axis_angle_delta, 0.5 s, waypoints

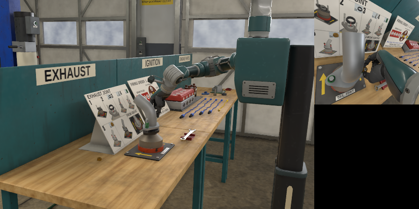R 496 -149 165, 3 10 -99, 77 -63 -4, 0, tips 11 35 123, 24 58 124, 6 44 67, -10 40 59, -21 40 54. Base. Camera -5 1110 491, 36 -91 -20, -93 -37 2

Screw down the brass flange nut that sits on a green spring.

position: 0.0 0.1 0.0; rotation: -0.01 0.14 -0.99 11.1; gripper: 0.0; thumb: 0.8 1.3 -0.4; index: -0.7 -1.0 -0.4; middle: 0.0 0.1 -0.5; ring: 0.0 0.1 -0.2; little: 0.0 0.1 -0.2
base: 0.0 0.0 0.0
